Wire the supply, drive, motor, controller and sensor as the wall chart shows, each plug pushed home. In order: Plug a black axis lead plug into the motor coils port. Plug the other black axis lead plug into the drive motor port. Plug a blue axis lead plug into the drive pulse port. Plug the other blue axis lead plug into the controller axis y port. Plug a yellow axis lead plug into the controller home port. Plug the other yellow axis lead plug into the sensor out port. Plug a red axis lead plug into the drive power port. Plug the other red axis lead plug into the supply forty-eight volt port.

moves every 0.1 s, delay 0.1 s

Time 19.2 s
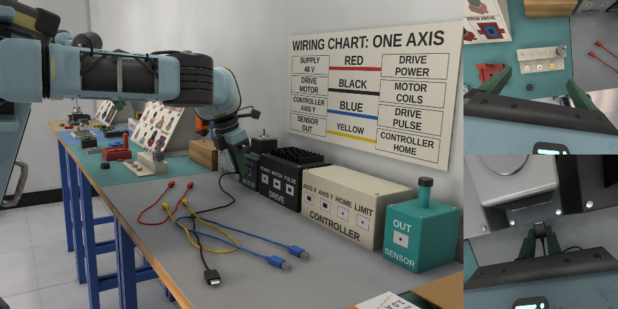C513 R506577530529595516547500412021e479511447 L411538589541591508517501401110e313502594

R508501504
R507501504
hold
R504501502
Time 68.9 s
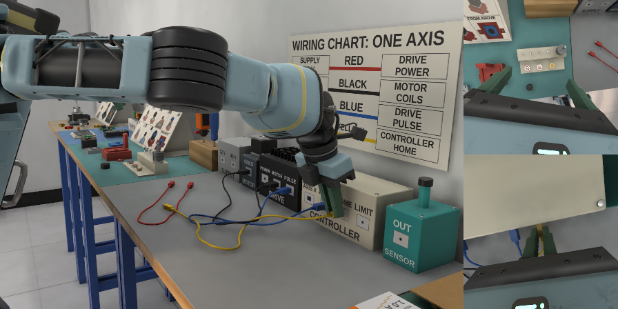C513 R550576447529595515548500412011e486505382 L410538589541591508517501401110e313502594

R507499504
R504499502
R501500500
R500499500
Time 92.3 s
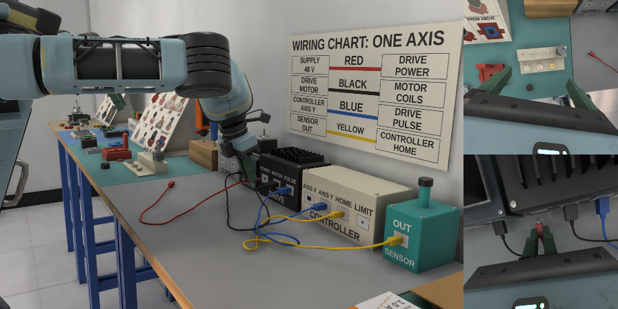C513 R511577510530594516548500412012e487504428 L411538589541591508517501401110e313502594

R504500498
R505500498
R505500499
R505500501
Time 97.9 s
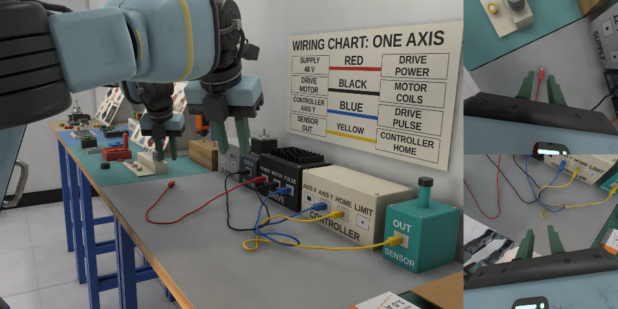C513 R500539421516591539592500462028e451503336 L455570538505594534599500485028e404510579

L500513499
L499506499
R500500500 L499502500500500500500
L500501500
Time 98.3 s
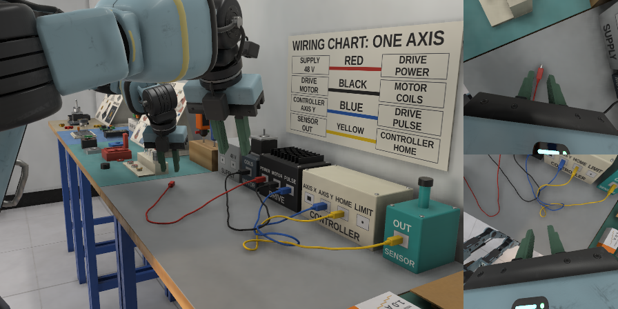C513 R500538419515591539593500463028e450503335 L456576537504594534599500487028e405514577

L500501500
hold
hold
hold
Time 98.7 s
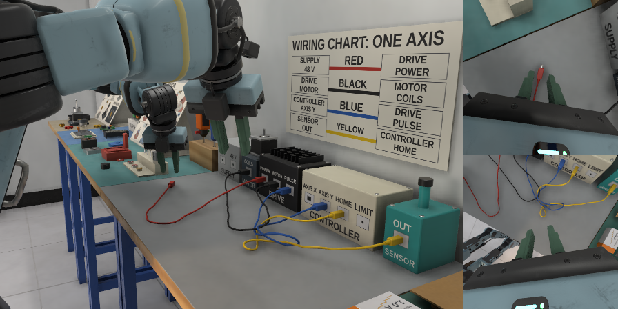C513 R500539419515591539593500463028e450503335 L456577537504594534599500487028e405514577

L500507500
L500515500
L500518500
L500517499
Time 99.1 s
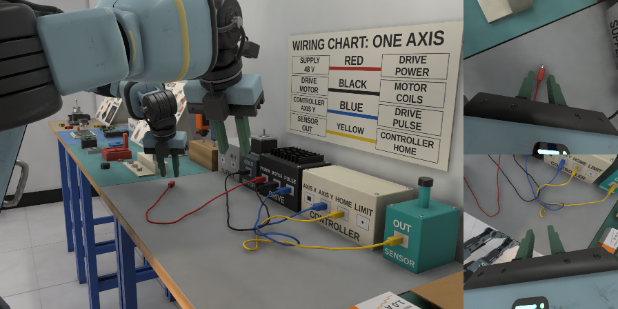C513 R500539419515591539593500463028e450503335 L456581537504594534599500487028e405515577

L500516499
L500512500
L500507500
hold
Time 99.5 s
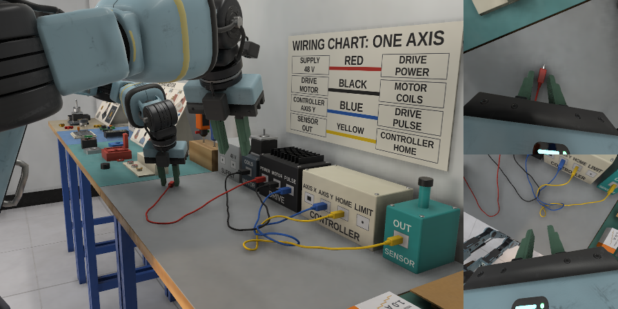C513 R500539419515591539593500463028e450503335 L455587537504594534599500487028e405519576

hold
L500500500500500500473
hold
hold
hold
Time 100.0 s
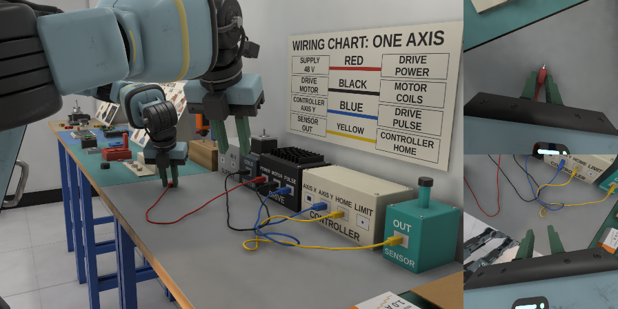C513 R500539419515591539593500463028e450503335 L456587537504594534599500487013e405519576

hold
hold
L501489500500502500500
L503477500500505500500
L508468501500509500500
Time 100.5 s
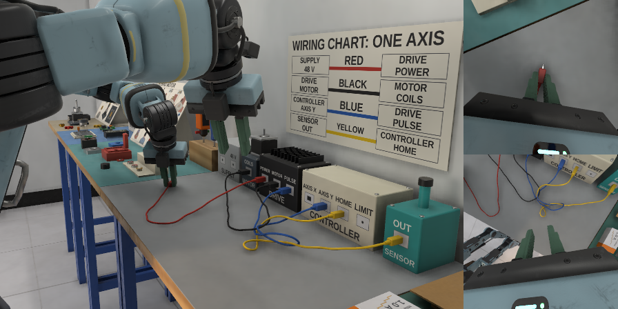C513 R500539419515591539593500463028e450503335 L456586537504594534599500486012e405518576

L512467502500513500500
L516475504500516500500
L519484505500518500500
L521493505500518500500
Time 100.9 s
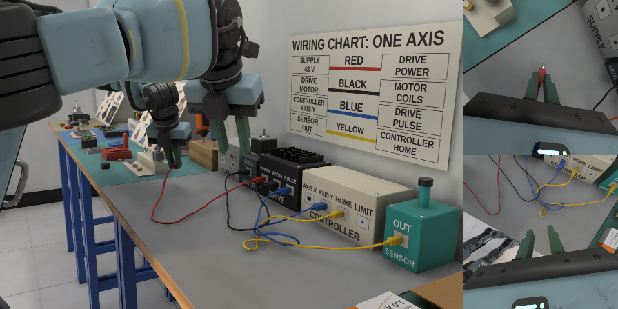C513 R500538419515591539593500463028e450503335 L461573538511594532595500468012e405511578

L521498504501518500500
L521500504501519500500
L522499503500519499500
L522500503499518499500
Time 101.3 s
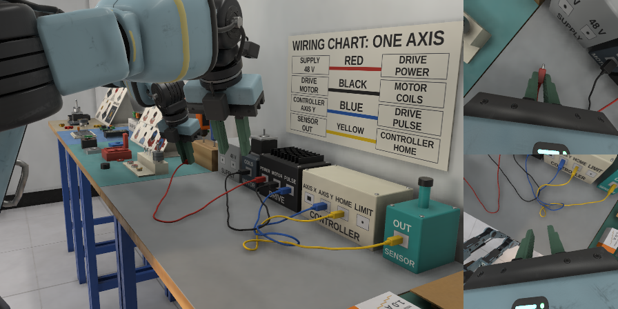C513 R500539419515591539593500463028e450503335 L470571539519594529582501443012e405508577

L521501504500518500500
L522502505500519500500
L523504505500518500500
L524509507500516500500
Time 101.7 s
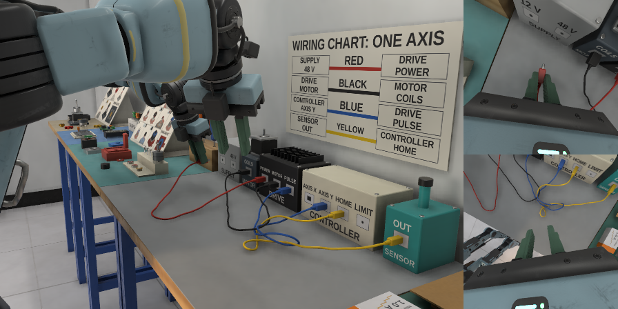C513 R500539419515591539593500463028e450503335 L479571541526594522563500423012e405508577

L524513508500513500500
L521511508500508499500
L516505508500503499500
L510502506
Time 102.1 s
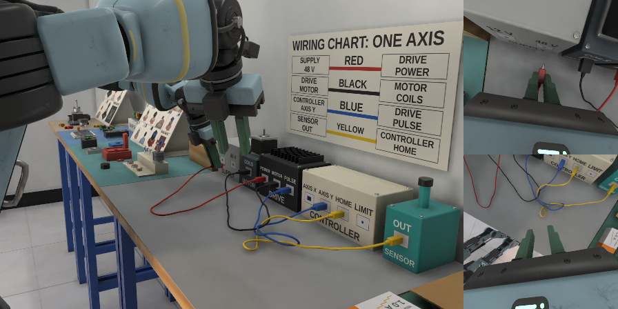C513 R500539419515591539593500463028e450503335 L489576544530594516548500412012e408511574

L505500503
L502500501
hold
L500500500500501500500
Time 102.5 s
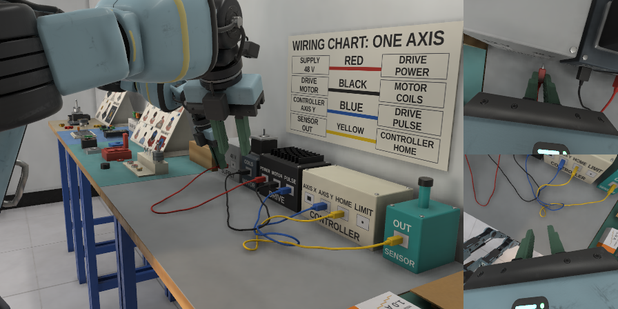C513 R500539419515591539593500463028e450503335 L492576546530594516547500412012e409511573

hold
hold
L500500503
L501501506
